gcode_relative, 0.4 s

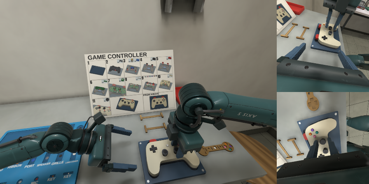R 338 -128 61, 0 0 -100, -99 -17 0, 32. L 338 28 63, 14 -85 -50, -99 -16 0, 110. Base. Head 0 36. Camera 117 0 447, 81 0 -58, 0 -100 0

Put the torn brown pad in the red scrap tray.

T1 G91 G1 X6.0 Y-26.7 Z15.8 A-2.4 B0.0 C0.0 S35.6
